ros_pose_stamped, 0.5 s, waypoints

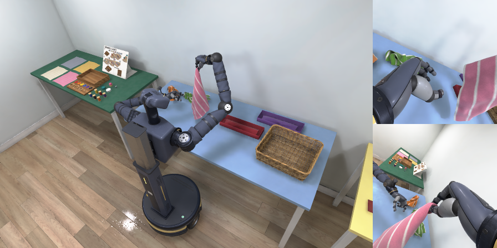R 528 -28 511, 12 41 -90, 27 86 43, 0, tips 14 39 126, 16 53 126, 6 45 63, -11 43 56, -22 42 51. L 535 169 172, 14 -96 -26, -99 -14 0, 27, tips 15 -18 125, 15 -76 125, 6 -43 74, -10 -40 66, -22 -39 59. Base. Camera -640 -870 1336, 55 48 -69, 58 -81 -10
right_pose: {position: {x: 0.5276, y: -0.0277, z: 0.5111}, orientation: {x: 0.147, y: 0.964, z: 0.218, w: 0.031}}
right_gripper: {position: 0.0000}
right_thumb: {thumb_x: 0.0139, thumb_y: 0.0385, thumb_z: 0.1257}
right_index: {index_x: 0.0163, index_y: 0.0534, index_z: 0.1261}
right_middle: {middle_x: 0.0063, middle_y: 0.0446, middle_z: 0.0629}
right_ring: {ring_x: -0.0105, ring_y: 0.0427, ring_z: 0.0557}
right_little: {little_x: -0.0222, little_y: 0.0422, little_z: 0.0509}
left_pose: {position: {x: 0.5350, y: 0.1691, z: 0.1717}, orientation: {x: 0.599, y: -0.518, z: 0.461, w: 0.400}}
left_gripper: {position: 0.0268}
left_thumb: {thumb_x: 0.0153, thumb_y: -0.0178, thumb_z: 0.1246}
left_index: {index_x: 0.0153, index_y: -0.0759, index_z: 0.1254}
left_middle: {middle_x: 0.0065, middle_y: -0.0434, middle_z: 0.0740}
left_ring: {ring_x: -0.0097, ring_y: -0.0401, ring_z: 0.0657}
left_little: {little_x: -0.0217, little_y: -0.0390, little_z: 0.0593}
base: {forward: 0.0000, left: 0.0000, turn_left: 0.000}

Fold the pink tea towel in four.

right_pose: {position: {x: 0.5089, y: -0.0188, z: 0.5140}, orientation: {x: -0.004, y: 0.976, z: 0.216, w: -0.002}}
right_thumb: {thumb_x: 0.0157, thumb_y: 0.0540, thumb_z: 0.1209}
right_index: {index_x: 0.0185, index_y: 0.0387, index_z: 0.1213}
right_middle: {middle_x: 0.0063, middle_y: 0.0438, middle_z: 0.0634}
right_ring: {ring_x: -0.0107, ring_y: 0.0428, ring_z: 0.0554}
right_little: {little_x: -0.0214, little_y: 0.0413, little_z: 0.0510}
left_pose: {position: {x: 0.5375, y: 0.1679, z: 0.1743}, orientation: {x: 0.566, y: -0.538, z: 0.452, w: 0.431}}
left_gripper: {position: 0.0269}
left_thumb: {thumb_x: 0.0153, thumb_y: -0.0177, thumb_z: 0.1246}
left_index: {index_x: 0.0154, index_y: -0.0762, index_z: 0.1257}
left_middle: {middle_x: 0.0064, middle_y: -0.0431, middle_z: 0.0736}
left_ring: {ring_x: -0.0097, ring_y: -0.0400, ring_z: 0.0652}
left_little: {little_x: -0.0215, little_y: -0.0389, little_z: 0.0594}
base: {forward: 0.0001, left: 0.0000, turn_left: -0.001}
